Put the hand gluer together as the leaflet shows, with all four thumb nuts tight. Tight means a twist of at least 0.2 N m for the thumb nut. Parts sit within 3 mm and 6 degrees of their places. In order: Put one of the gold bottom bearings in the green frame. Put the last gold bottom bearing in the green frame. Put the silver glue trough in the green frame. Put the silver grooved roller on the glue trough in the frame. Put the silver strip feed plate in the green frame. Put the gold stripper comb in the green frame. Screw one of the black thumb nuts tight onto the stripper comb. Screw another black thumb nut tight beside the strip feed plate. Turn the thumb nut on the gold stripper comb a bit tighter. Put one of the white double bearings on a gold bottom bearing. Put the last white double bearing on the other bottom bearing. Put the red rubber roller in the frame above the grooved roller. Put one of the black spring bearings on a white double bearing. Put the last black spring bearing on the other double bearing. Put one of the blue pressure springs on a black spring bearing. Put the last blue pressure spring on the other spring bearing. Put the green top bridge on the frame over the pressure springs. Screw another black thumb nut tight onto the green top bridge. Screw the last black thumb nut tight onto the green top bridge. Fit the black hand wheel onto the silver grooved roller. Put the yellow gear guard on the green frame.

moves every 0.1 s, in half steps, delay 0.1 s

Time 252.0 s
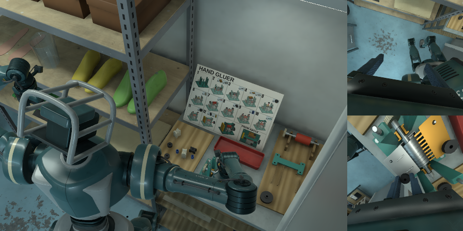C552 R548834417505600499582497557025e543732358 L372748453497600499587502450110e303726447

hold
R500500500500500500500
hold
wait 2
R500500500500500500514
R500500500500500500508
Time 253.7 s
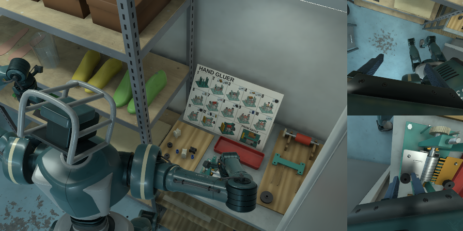C552 R546834419503600504488496599033e543731359 L372748453497600499587502450110e303726447

R498500501499392498500
R498500501499394498500e501500502
R500500500500392500500
R502500499500394500500
R500500500500394500500
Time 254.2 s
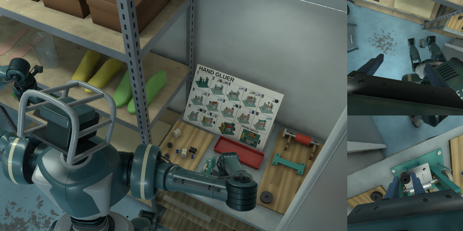C552 R543834419499600505410497543033e543730360 L372748453497600499587502450110e303726447

R498500501500392500500e500500500
R500500500500394500500
R500500500500394500500
R500500500500394500500
R500500500500392500500
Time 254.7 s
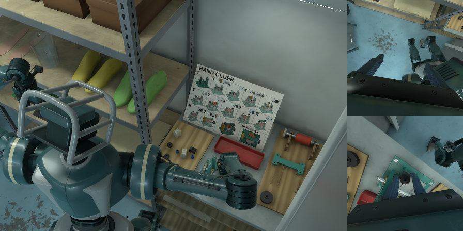C552 R541834416495600502416497447033e543729360 L372748453497600499587502450110e303726447

R500500500500392500500e499500498
R500500500502394499500
R500500500502392499500
R500500500499394498500
R500500500499394498500
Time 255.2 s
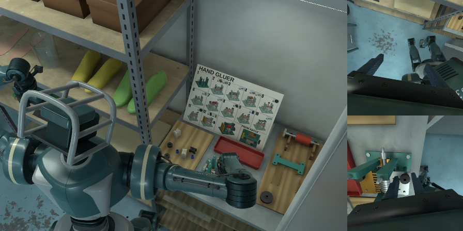C552 R543834413497600498500498400033e543728361 L372748453497600499587502450110e303727447

R500500500500392500500e502502499
R502500499500394500500
R500500500499394498500
R500500500499396498500
R500500500500428500500
